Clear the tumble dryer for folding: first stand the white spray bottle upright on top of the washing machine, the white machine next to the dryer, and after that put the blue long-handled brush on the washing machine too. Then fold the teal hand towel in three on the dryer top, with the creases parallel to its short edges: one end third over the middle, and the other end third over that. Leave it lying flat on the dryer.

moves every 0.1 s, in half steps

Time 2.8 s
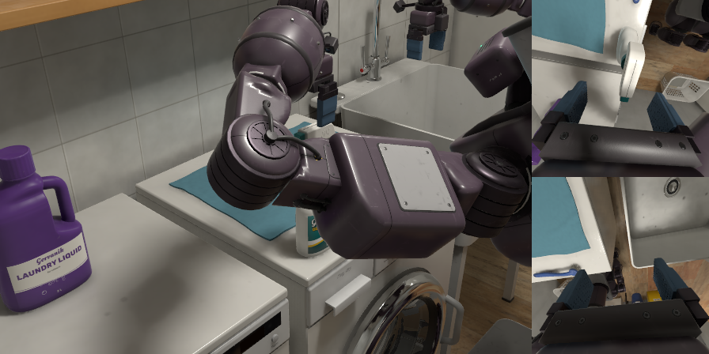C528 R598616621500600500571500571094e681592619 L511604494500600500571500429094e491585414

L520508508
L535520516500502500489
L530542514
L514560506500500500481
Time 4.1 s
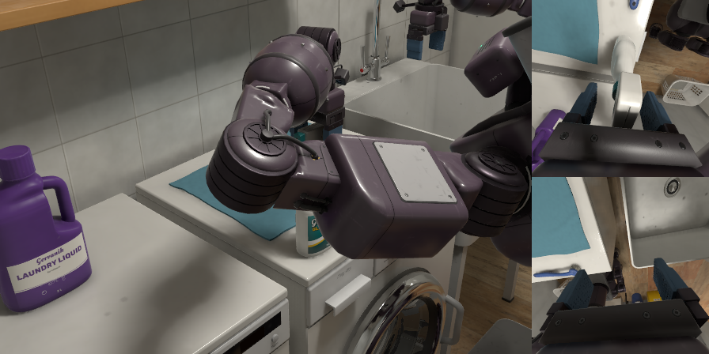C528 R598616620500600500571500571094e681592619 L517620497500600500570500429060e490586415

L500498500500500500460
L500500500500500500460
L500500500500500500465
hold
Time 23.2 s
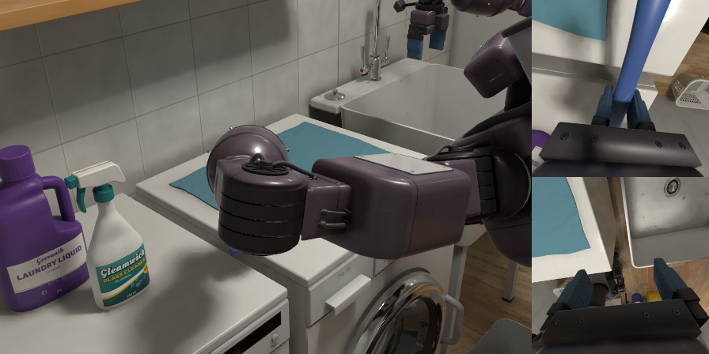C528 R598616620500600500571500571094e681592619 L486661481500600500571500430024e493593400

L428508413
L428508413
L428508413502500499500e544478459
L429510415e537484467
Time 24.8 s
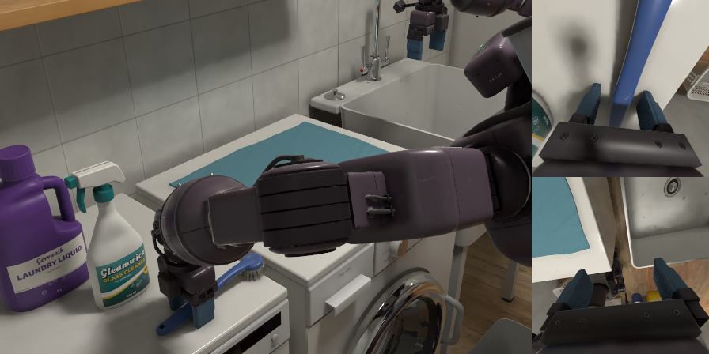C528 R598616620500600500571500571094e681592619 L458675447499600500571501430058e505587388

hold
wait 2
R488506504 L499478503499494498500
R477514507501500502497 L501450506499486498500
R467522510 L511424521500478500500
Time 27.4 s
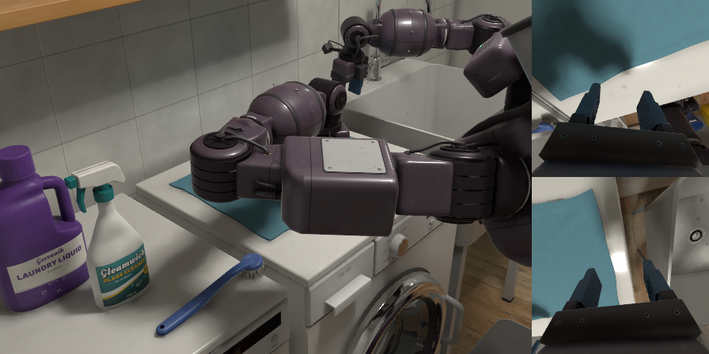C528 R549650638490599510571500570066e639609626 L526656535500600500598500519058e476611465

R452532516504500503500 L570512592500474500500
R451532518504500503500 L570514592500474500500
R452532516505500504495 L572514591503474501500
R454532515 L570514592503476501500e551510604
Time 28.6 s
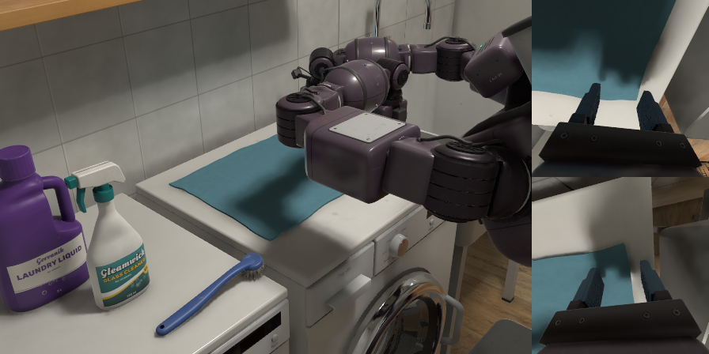C528 R527671646486598515572500570058e617621621 L569666592499600499574501567058e514619526

R500520500 L525552536e535524525
R499520498 L507554514502496499500
R500520500 L501542506
R502514499 L498524501
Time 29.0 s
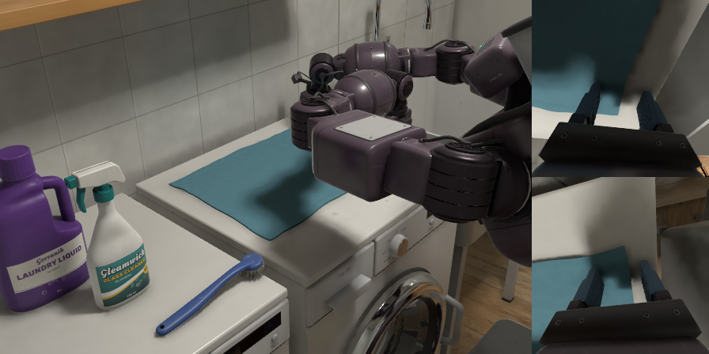C528 R527674646485598515572500570058e617623621 L573675596500600500571500570058e519623530

hold
R501514502
L498510501
R501514502501500497486 L498510501502500499485
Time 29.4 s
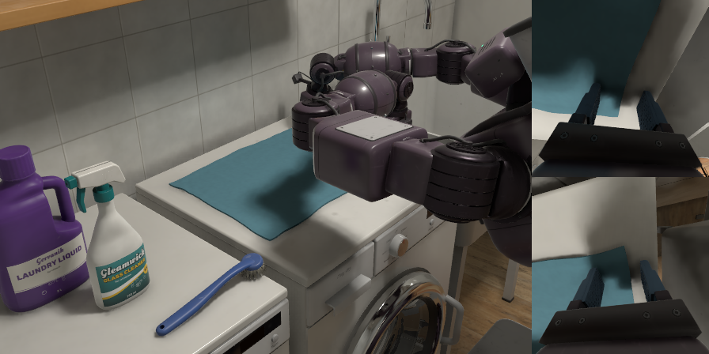C528 R527674646485598514572501570058e617623621 L573675596499600499571501570058e519623530

R500512500 L497508499
R497508499504500498471 L495508498501500497471
hold
R497508499502498499460 L496508500501502497479
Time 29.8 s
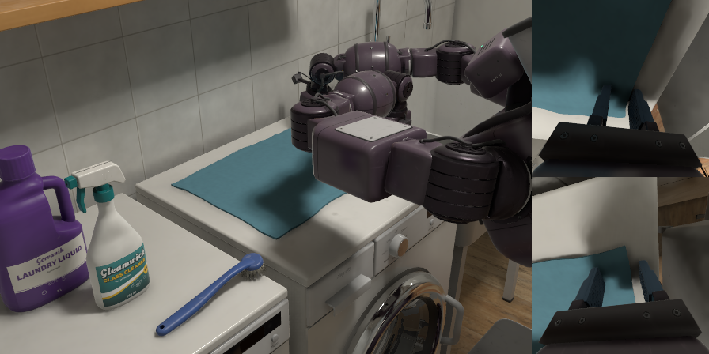C528 R526674645485598514572501570047e617623621 L572675596500600499571501570030e519624530

R498508501501500497467 L496508500502502499500
R499510503501500497490 L497508499502500499492
R498510501504500498491 L496508500502500499493
R501510502504500498493 L496508500502500499495
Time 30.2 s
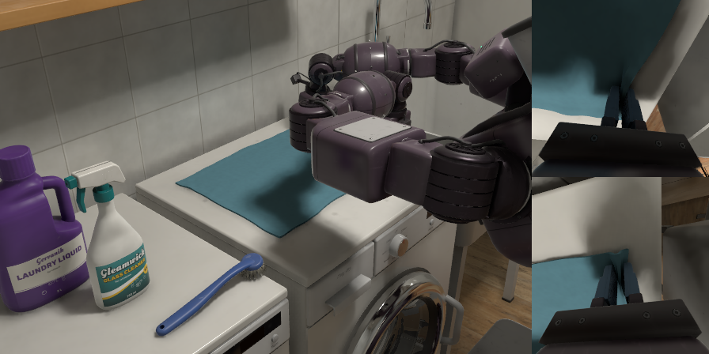C528 R526674645485598514572501570018e617623620 L572675596500600500571500570009e518624529

R498510501502500499491
R498510501500500500490 L497510499
R498510501500500500490
R505508504502500499495 L498508501
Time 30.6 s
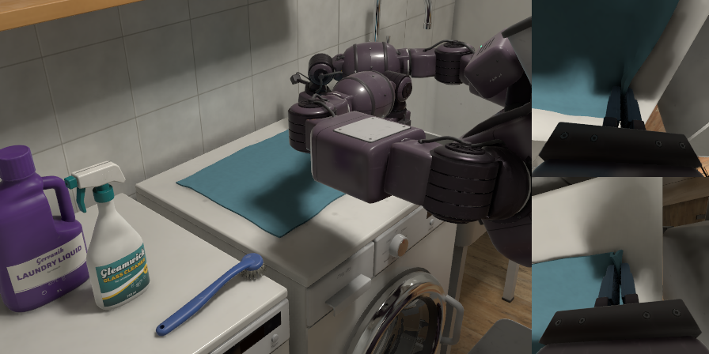C528 R526674645485598514572501570008e617623620 L572675595500600501571500570006e518624529

R512502514 L507502510
R521494523502500499494 L520494521
R530488532 L528486528
R528482528500500500500 L527482527
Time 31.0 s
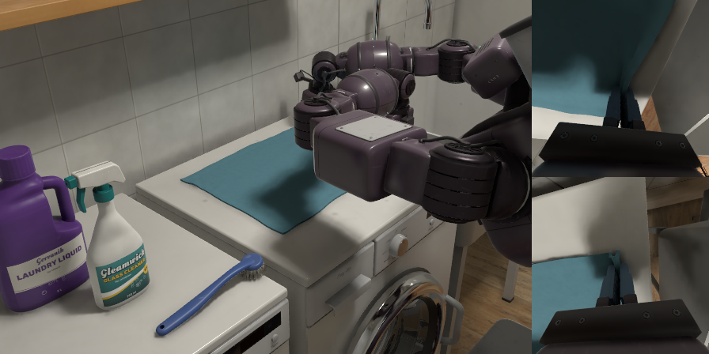C528 R529673649486598515572500570005e620622622 L575674599500600500571500570006e522623532

R517486516 L516488514
L505498506
hold
hold
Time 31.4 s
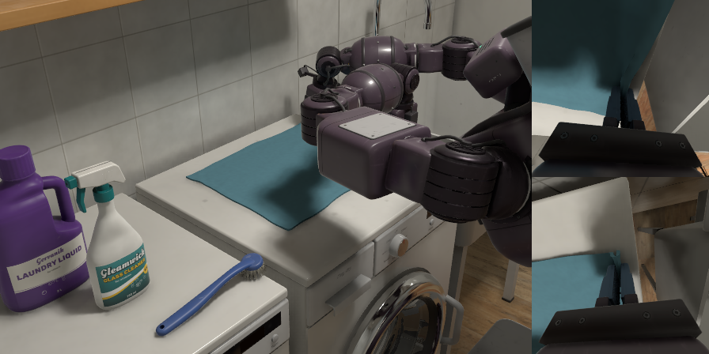C528 R532671651485598515572500570007e622621622 L577672601500600500571500570006e524622533

hold
hold
hold
hold
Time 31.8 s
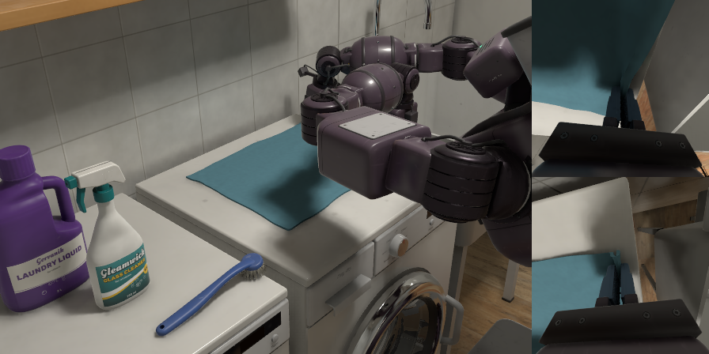C528 R532671651485598515572500570007e622621622 L577672601500600501571500570006e524622533

hold
hold
R500504500
L500504500
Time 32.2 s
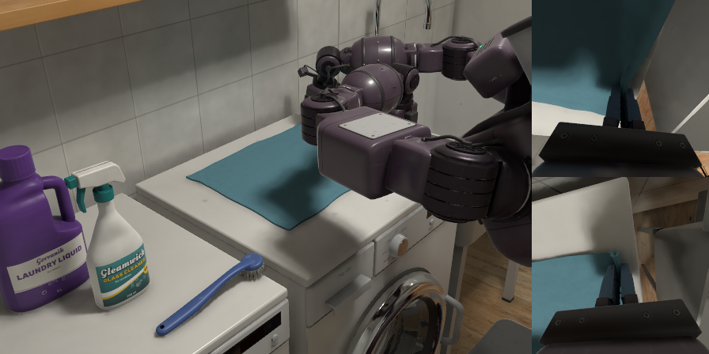C528 R532671651485598515572500570007e622621622 L577672601500600501571500570006e524622533

hold
hold
hold
R487486489 L486484485
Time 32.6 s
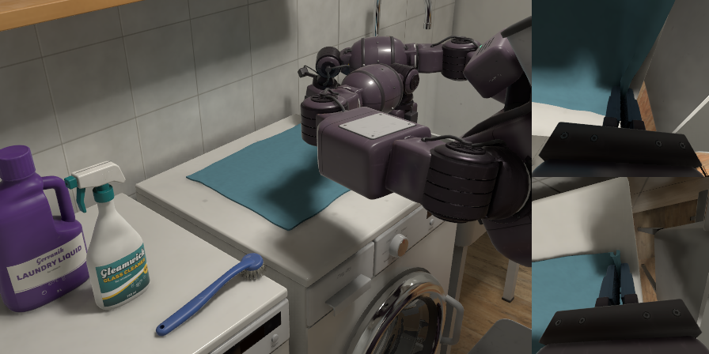C528 R532671651485598515572500570007e622621622 L577672601500600500571500570006e524622533

R474468475 L469464471
R460450462 L454446458e447466467
R457446457 L452444450e442464462
R452448450 L446448447e439468455
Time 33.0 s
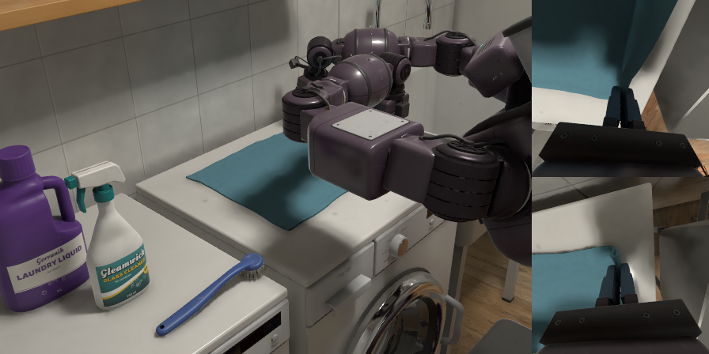C528 R524661643485598515572500570007e616617620 L568661592500600501571499570006e515616527

R448458446 L439458442497500499500e435478448
R440464441 L432464438e434482442
R439472439 L434474433e433488435
R437490438 L431490432e436496432
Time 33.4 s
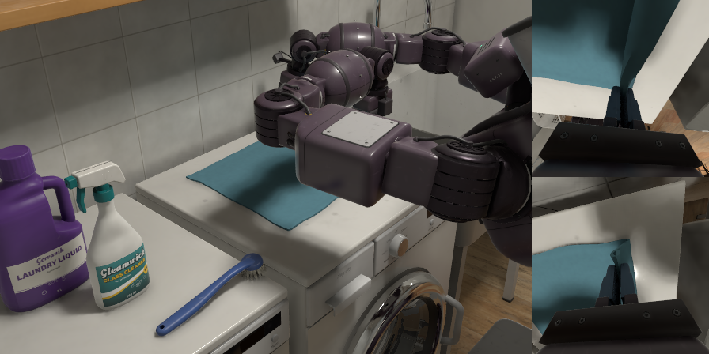C528 R512654631485598515572500570007e605613615 L555655579500600501571500570006e501613515

R438508440 L429506433e440504427
R440524441 L433522435e445512427
R444532443 L437532438e452516428
R451542449 L441540443e458520432
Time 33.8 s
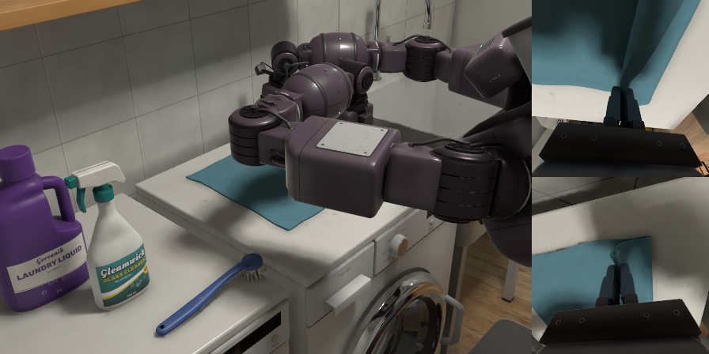C528 R499659619486598515572500570007e593615607 L541659566500600500572500570006e489614500

R454544454 L445544450e464518435
R462542461 L456542458
R467538467 L463540463
R473538473 L468540469
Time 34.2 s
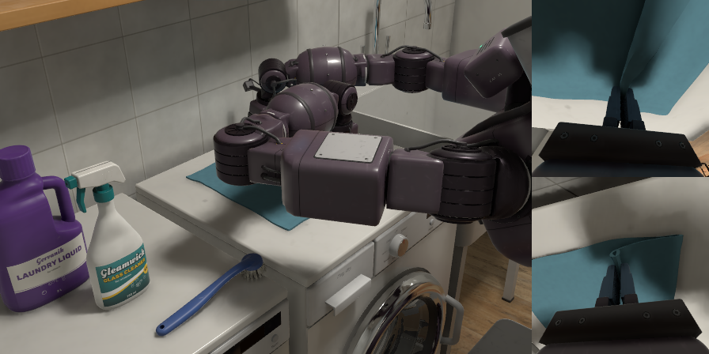C528 R492667612486598515572500570007e585619599 L532668557500600500571500570006e483618488

R476536476500500500536 L473538473500500500536
R486524485 L483524484
R495510496 L495512494
hold
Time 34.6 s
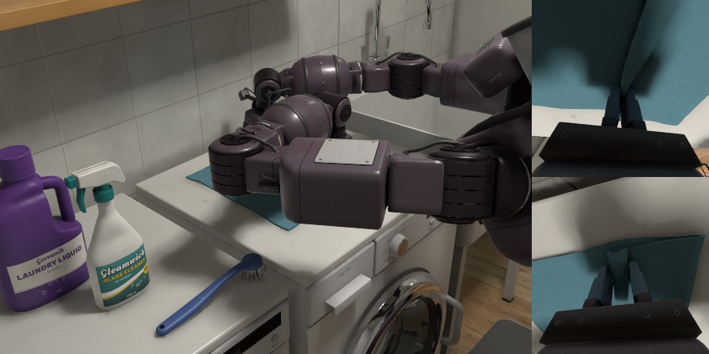C528 R489671609486598515572500570036e582622596 L529672554500600500571500570015e481621483

L501502502
hold
hold
R500500500
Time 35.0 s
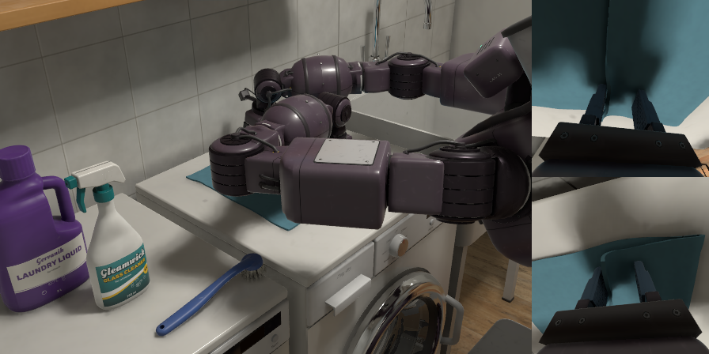C528 R489671609486598515572500570043e582622596 L529672555500600500571500570042e481621484

hold
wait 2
R495476496 L495480496
R495450491499500498500 L491458491501500502500
R511428478496500497500 L482434482504500503500
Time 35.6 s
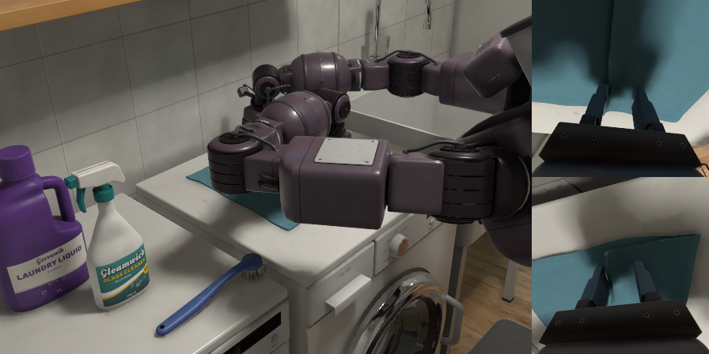C528 R488667609486598515572500570043e581619595 L528668554499600500571500570042e480619483

R536434470 L475430473504500503500
R565458464496500497500 L456452458502500504500e482464439
R587486460495500496500 L440480445502500504500e479476419
R602502459495500496500 L430498435502500504500e480484405
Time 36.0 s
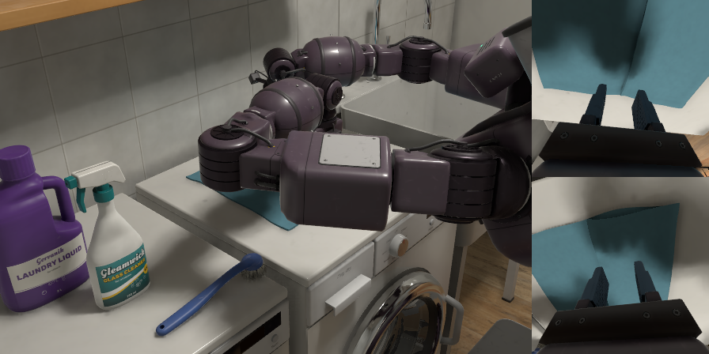C528 R500657601488598512572500570043e591615605 L520658546497600503571500570042e477612471

R606502457495500496500 L428500434504500503500
R609500453495500496500 L427498432504500503500
R607502450495500496500 L424500436504500503500
R596506437495500496500 L417504448502500504500
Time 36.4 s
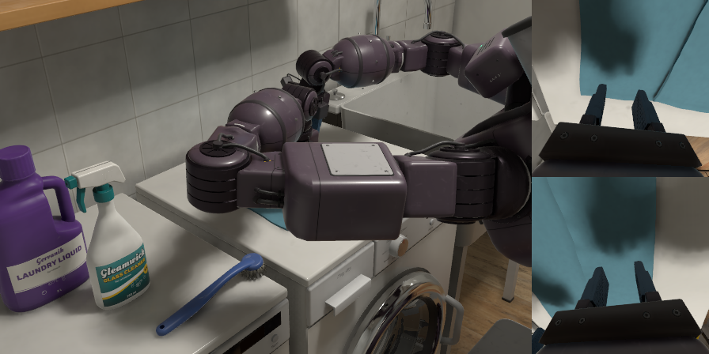C528 R521657592490599510571500570043e607615616 L505658532495600506572499570042e475610450

R581508425495500494503 L410506465503500505503
R548508406495500494500 L406506492505500504500
R514512396493500495505e460504480 L406506519505500504506e501498493
R478516392495500494500 L416510546505500504500e498506526
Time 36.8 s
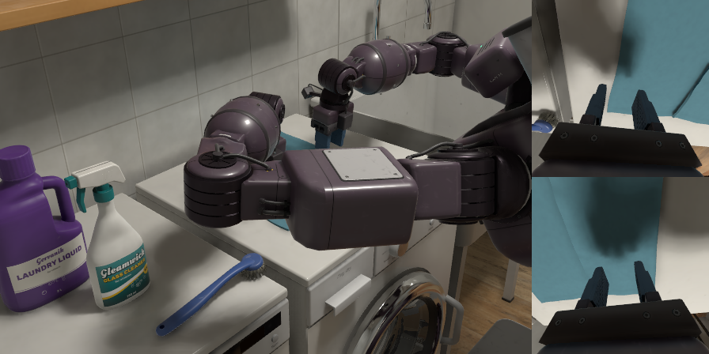C528 R531659574493599507571500570043e607616616 L486659529492599509572500570042e475609441

R455516399495500494507 L425512563505500504509e495514547
R441512402495500496500 L435510574505500504500e496518563
R438514406495500496500 L439510579
R436512407496500497500 L442508584505500504500
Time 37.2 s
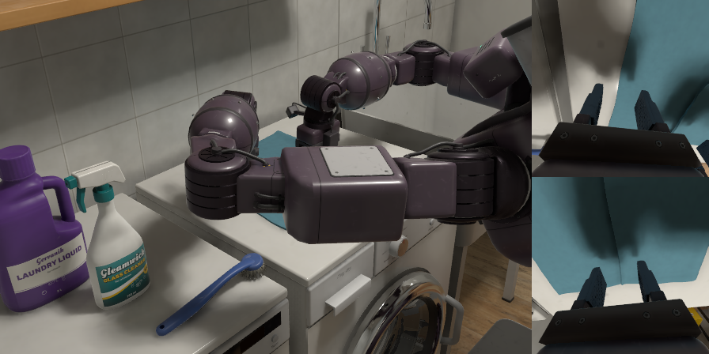C528 R520662554497600504572499570050e590618604 L472662543490599511572500570051e475612452

R436512407496500497505 L442510584505498504505
R435514408 L442510584505500504500
R435514408497500499500 L444512583e513512583
R435514408496500497500 L447518577505500504500
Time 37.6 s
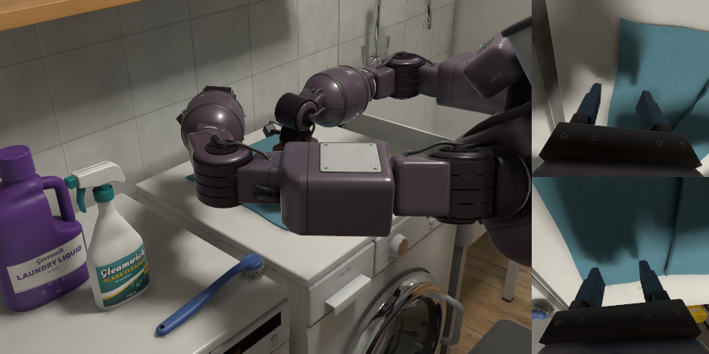C528 R507664535499600502572499570055e575620587 L459664560488598513572500570056e476616468

R437518413496500497503 L452524569
R453534434497500499500 L468538548
R470550459 L483546529501500502503
R486552482 L497544513
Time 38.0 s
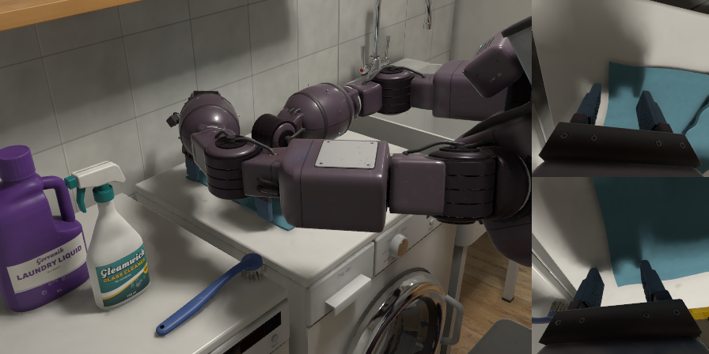C528 R497671521501600500572499570058e566623571 L452671569486598514572500570056e480621480

R495542494 L500534504
R500524500 L501520502
L500510500500500500503
hold
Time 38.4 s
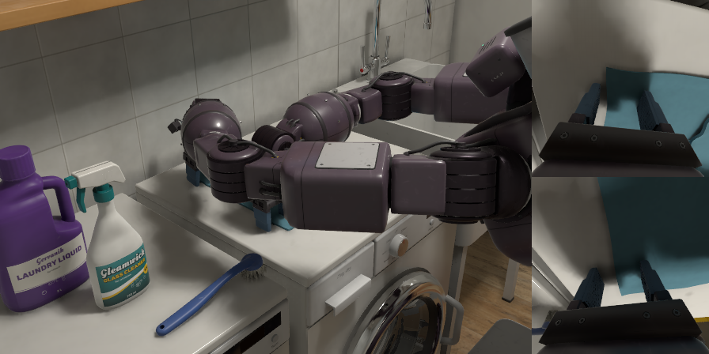C528 R496675520500600501572499570058e566625570 L452674570486598515572500570059e480623480

hold
L500510500
hold
hold
R503512505498500501486 L505510504499500503485
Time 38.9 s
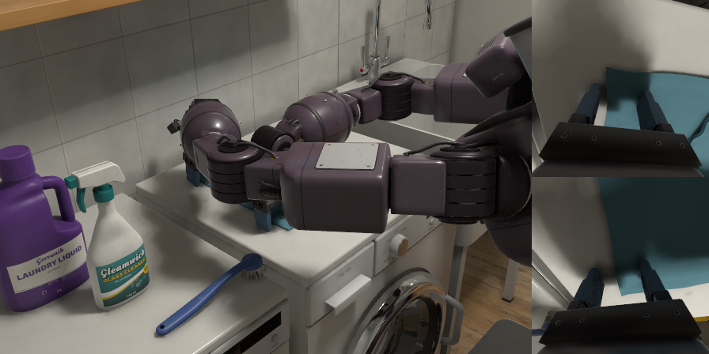C528 R496675520501600501572499570058e566625569 L452674570487598516572499570053e480623480

R507512510496500502471 L509510509499500503470
R510512515 L507510510
R510512515498500501460 L507510510496500502490
R510512515498500501460 L508510512498500501490
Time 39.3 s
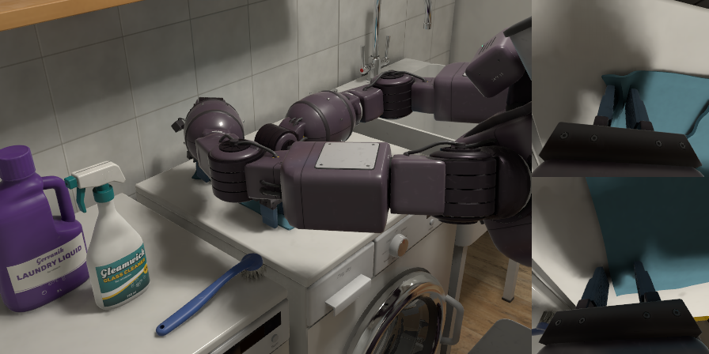C528 R499675522501600501571499570034e567625572 L454674572486598515572499570018e480623481

R508512512498500501460 L510510511498500501490
R508512512 L511510512498500501491
R507512510 L510510511498500501494
R506512508 L506510508501500502495
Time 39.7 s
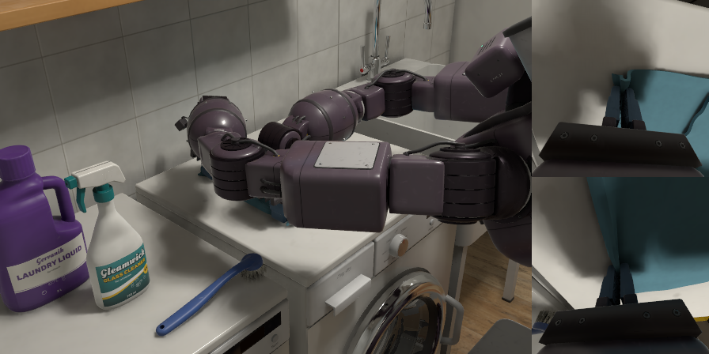C528 R500675524500600500571500570006e568625575 L456674574486598515571500570007e481623483

hold
L502510504500500500500
R500510504 L502508504
R504500507500500500500 L503498505
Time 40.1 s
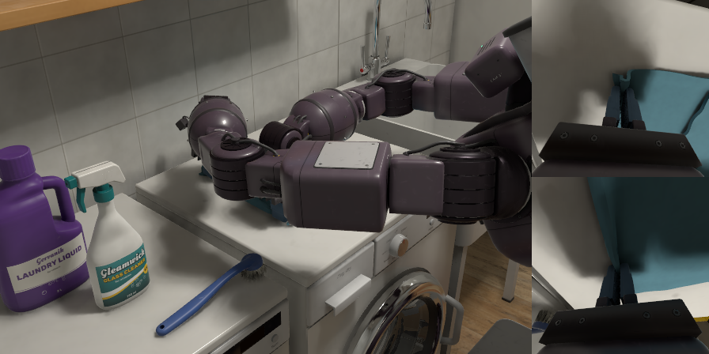C528 R501675524500600500571500570006e569625576 L456674574486598515572500570007e481623484

R505488511 L506486508e500484504
R508476512 L507476510
R506470508 L506468508
R505480502 L506480504
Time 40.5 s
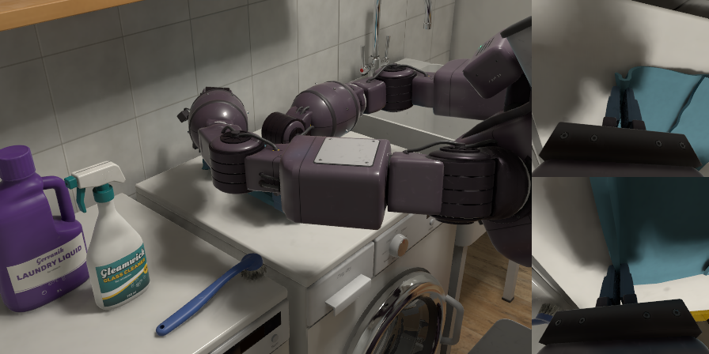C528 R502670526500600500571500570005e570623579 L458669576485598515572500570007e481620484

hold
hold
hold
hold
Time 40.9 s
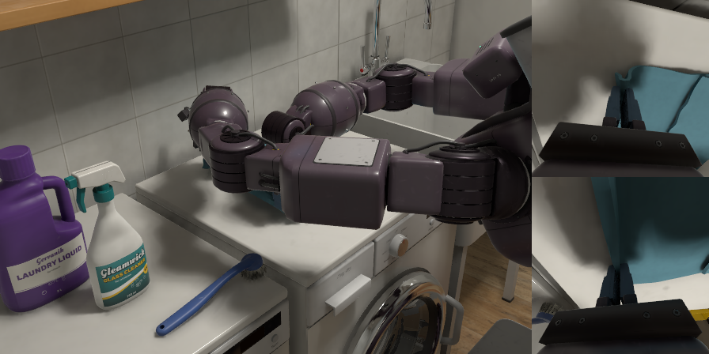C528 R502670526500600500571500570005e570623579 L458669576485598515571500570007e481620485

R514484513 L509486509
R525470527 L520472521
R540454542 L533454535
R548450545 L542448537
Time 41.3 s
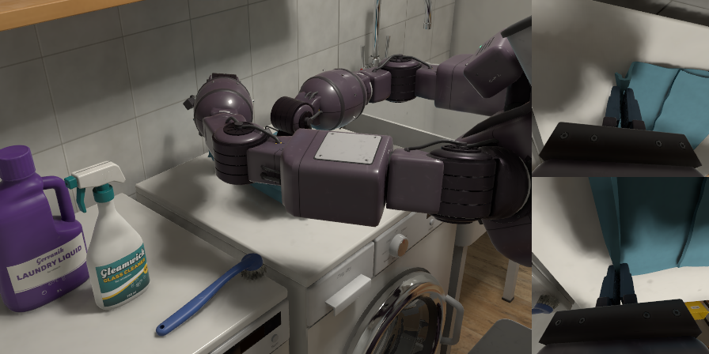C528 R508662531500600500571500570005e573620585 L463661581486598515572500570007e482617488

R552452552 L547450543
R555460559 L551458550
R562470563 L556468557
R564478564 L559478557e533482555
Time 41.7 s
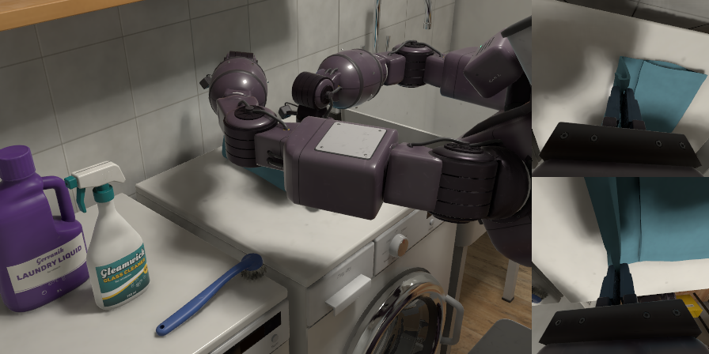C528 R520654543499600500571500570005e583615598 L473653591486598515572500570007e487613497

R564494564 L561494557
R562510565 L559510557
R561526561 L555528555
R557534558 L552536552
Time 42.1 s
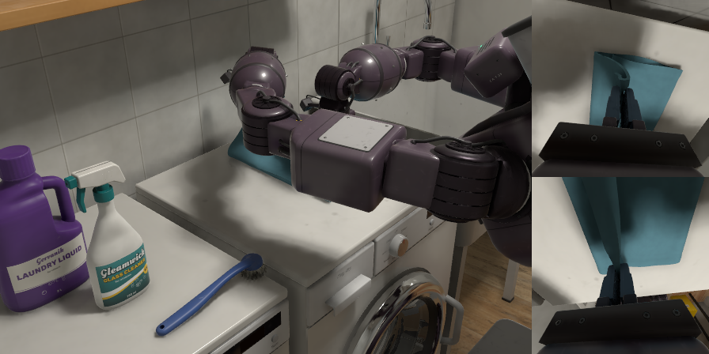C528 R533657556500600500571500570005e597616610 L485656602486598515571500570007e495613508

R554538553 L549538547
R551538550 L544540542
R543540543 L536542535
R534540536 L531542529
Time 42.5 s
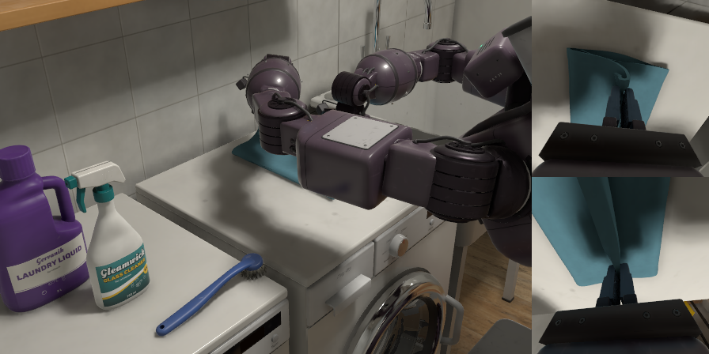C528 R543664565500600500571500570005e610620617 L493664611486598515571500570007e503618517

R529538530 L526538525
R526534525500500500537 L523534522500500500535
R516524514 L514524513
R505512506 L505512504
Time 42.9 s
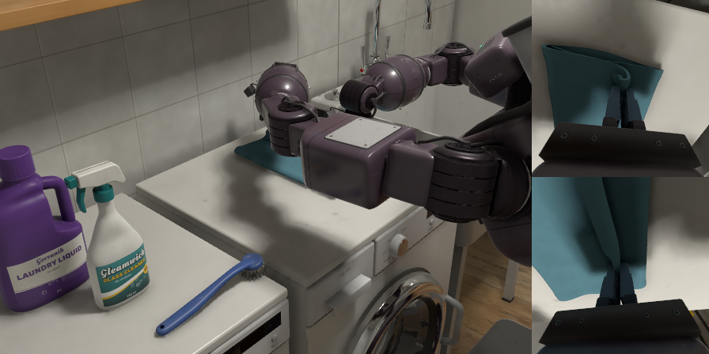C528 R547670570500600500571500570005e617624620 L497669614486598515571500570012e508621521

R498502501
hold
R500502500
hold
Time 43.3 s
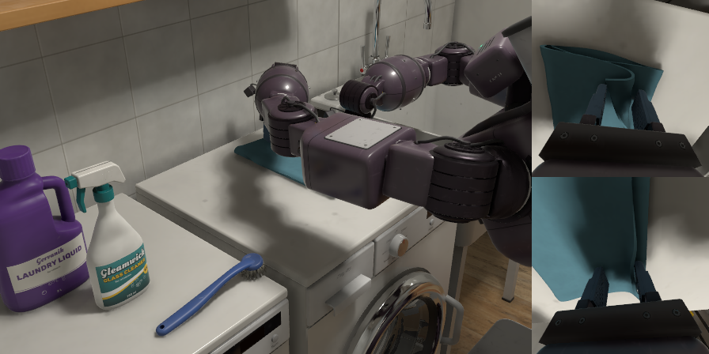C528 R547670570500600500571500570042e617624620 L497670614486598515571500570042e508621521

hold
hold
hold
L500502500
R500500500
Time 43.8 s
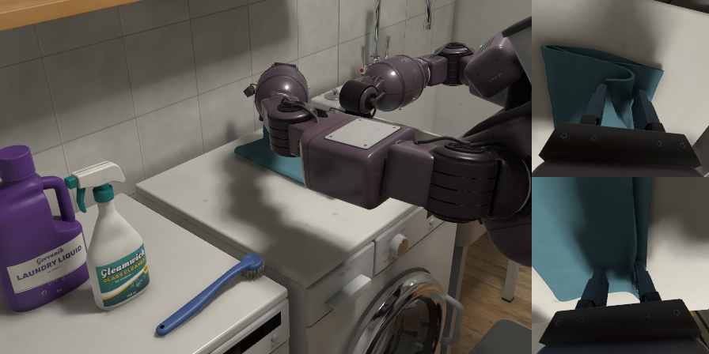C528 R547670570500600500571500570042e617624620 L497669614486598515571500570042e508621521

hold
hold
hold
R505478504 L505474504e503478505
R509454509500500500503 L507446505500500500507
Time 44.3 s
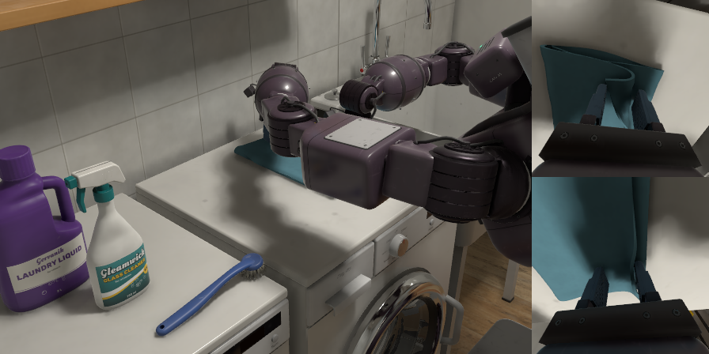C528 R547669570500600500571500570042e617623621 L498669615486598515572500570042e508621522

R518428518 L507418487
R529422526500500500517 L504416460500500500519
R544430542 L491430430
R561446557499500498514 L486446408498500501521e424470413
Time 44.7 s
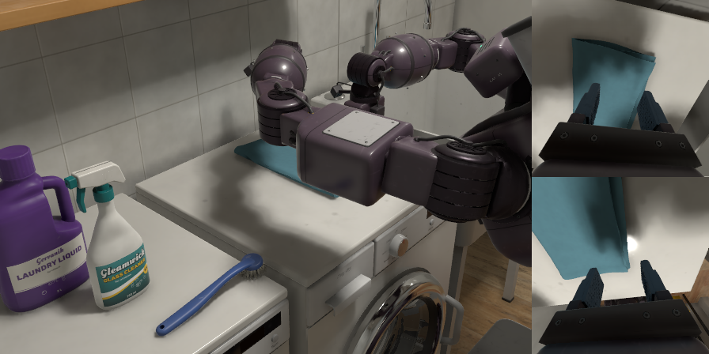C528 R553654575499600500571500570059e624615623 L498652608486598515572499570061e501612515

R570456563e592464522 L483458392e423474402
R571456564502500499514e596462516 L481456388500500500513e433474400
R570456563e598464511 L481456388e443478399
R570458561500500500508 L483456392499500498507e452478403
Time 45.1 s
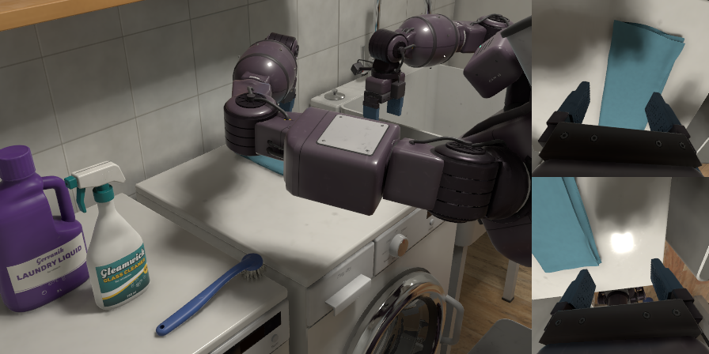C528 R568645588500600500571500570087e644608627 L495643586485598516571500570087e486607495

R559466553499502498500 L486466406
R546474542 L487476426497500499500
R525486523 L493486456
L498494483
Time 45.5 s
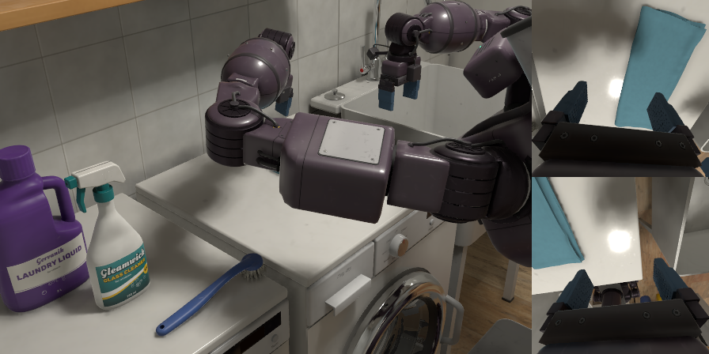C528 R578639596500600500572500570094e658604627 L492637571485598515572500570094e481604481

hold
hold
hold
hold
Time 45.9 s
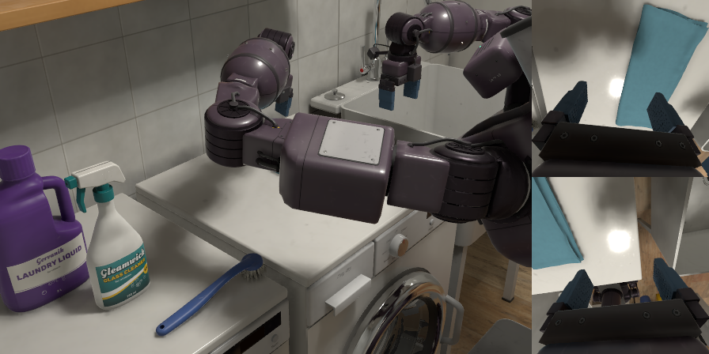C528 R578639597500600500572500570094e657604627 L492637570486598515572500570094e480604481

R500498500 L500498500
hold
hold
hold
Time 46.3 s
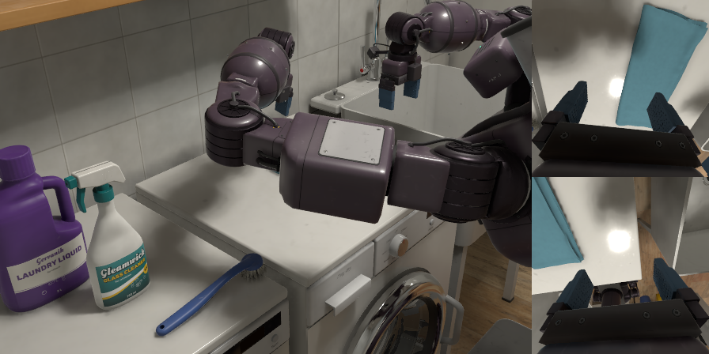C528 R578639597500600500572500570094e657604627 L492636570486598515572500570094e481604481

hold
L500500500
hold
hold
